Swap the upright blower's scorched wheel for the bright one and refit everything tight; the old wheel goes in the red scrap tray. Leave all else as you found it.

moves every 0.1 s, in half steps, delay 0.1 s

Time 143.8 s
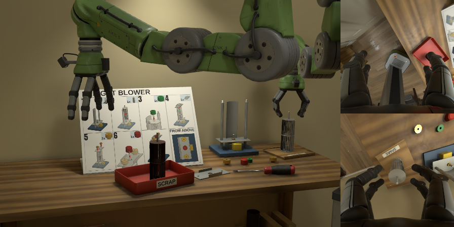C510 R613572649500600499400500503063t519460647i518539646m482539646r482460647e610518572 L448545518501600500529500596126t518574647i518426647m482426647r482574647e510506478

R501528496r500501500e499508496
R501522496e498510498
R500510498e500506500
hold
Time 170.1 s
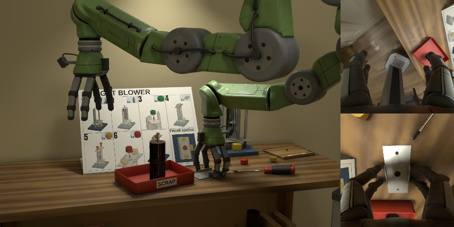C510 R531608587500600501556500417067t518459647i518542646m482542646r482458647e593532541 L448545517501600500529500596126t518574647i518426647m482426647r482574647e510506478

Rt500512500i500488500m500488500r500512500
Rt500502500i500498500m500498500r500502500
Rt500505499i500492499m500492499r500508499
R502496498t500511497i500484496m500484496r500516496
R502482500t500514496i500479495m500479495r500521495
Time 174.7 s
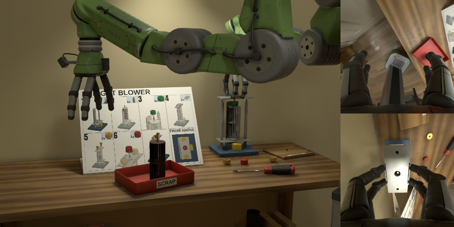C510 R560553656500600500524500403051t518467646i518534646m482534646r482467646e588502584 L448545518501600500529500596126t518574647i518426647m482426647r482574647e510506478

hold
hold
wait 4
R502498498
R502500498
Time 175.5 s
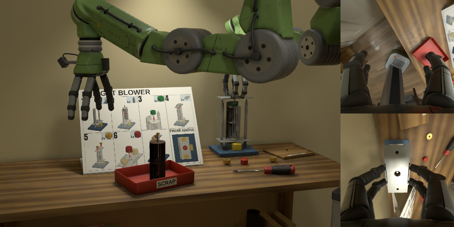C510 R560553655500600500525500403051t518467646i518534646m482534646r482467646e588502583 L448545518501600500529500596126t518574647i518426647m482426647r482574647e510506478

R500502498
R501506496
R501508496
R503508496
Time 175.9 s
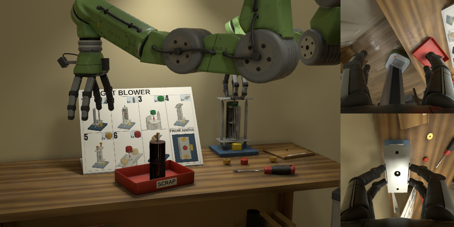C510 R560555655500600500525500403051t518467646i518534646m482534646r482467646e588503584 L448545518501600500529500596126t518574647i518426647m482426647r482574647e510506478

R502506498
R500506498
R500506498
R501504496
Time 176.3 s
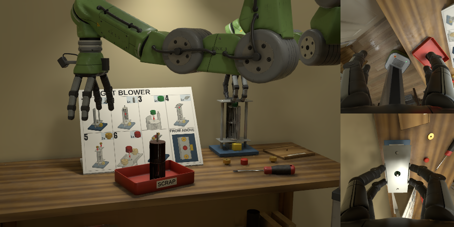C510 R560557655500600500525500403051t518467646i518534646m482534646r482467646e588504583 L448545518501600500529500596126t518574647i518426647m482426647r482574647e510506478

R501500496
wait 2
R501498496t500506499i500490498m500490498r500510498
Rt500499500i500499500m500499500r500501500
Ri500501500m500501500r500499500
Rt500499500i500502500m500502500r500499500
Rt500499500i500502500m500502500r500498500
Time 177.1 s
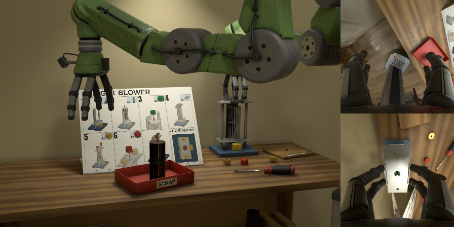C510 R560557655500600500525500403054t518465646i518536646m482535646r482465646e588505583 L448545518501600500529500596126t518574647i518426647m482426647r482574647e510506478

R502496498t500498500i500502500m500502500r500498500
R502484498t500492500i500507500m500507500r500492500
R501470496t500493500i500506500r500493500
R498466489500502500500
R496470481
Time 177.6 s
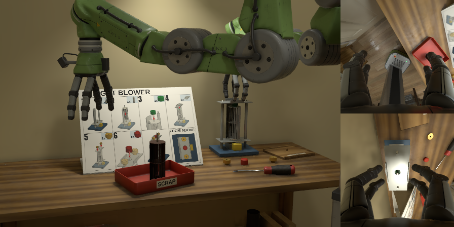C510 R560554655500600500525500403066t518459646i518541646m482541646r482459647e588503583 L448545518501600500529500596126t518574647i518426647m482426647r482574647e510506478

R486482457500506502500
R477492430498510502500
R470496413497514504500
R467498406499518504500
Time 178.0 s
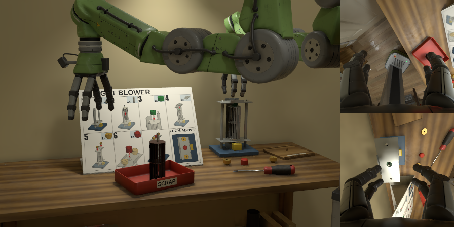C510 R557550647499600500520501402069t518458646i518542646m482543646r482457646e588504577 L448545518501600500529500596126t518574647i518426647m482426647r482574647e510506478

R470506413497518504500
R476516426497516506500
R478528437497516506500
R480540443497516506500
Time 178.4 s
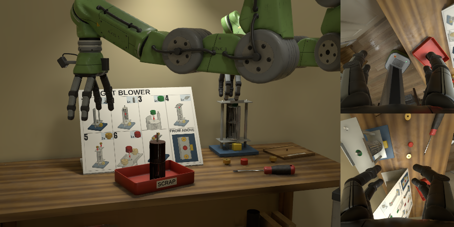C510 R550552629495600501508501400069t518458646i518542646m482543646r482457646e590511563 L448545517501600500529500596126t518574647i518426647m482426647r482574647e510506478

R485554450497516506500
R488568459499518506500
R490582468499518506500e514548468
R495590475501518506500
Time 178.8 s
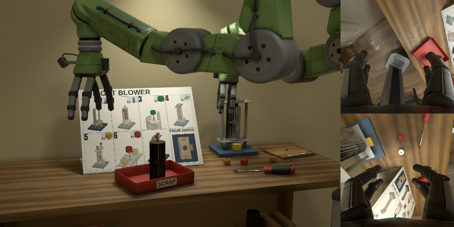C510 R546563618492600501495500400069t518458646i518542646m482543646r482457646e592521555 L448545518501600500529500596126t518574647i518426647m482426647r482574647e510506478

R497598483501520506500
R500598492501518506500
R500588498501514504500
R502572500501512504500
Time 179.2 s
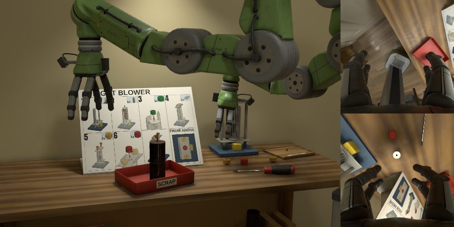C510 R545587614488599502479500402069t518458646i518543646m482543646r482457646e596533549 L448545517501600500529500596126t518574647i518426647m482426647r482574647e510506478

R502550500
R504532499502502502500
R504514499
hold
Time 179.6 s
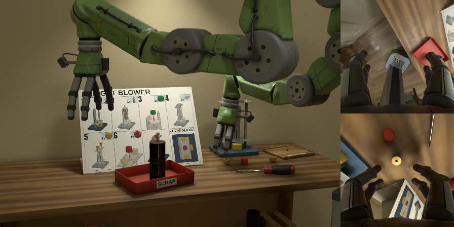C510 R545596615486599503475499403069t518458646i518543646m482543646r482457646e597535548 L448545518501600500529500596126t518574647i518426647m482426647r482574647e510506478

R500498500
hold
R500500500t500503500i500497500m500497500r500503500
R502510500t500509500i500491500m500491500r500509500
R502522502t500512500i500488500m500488500r500512500
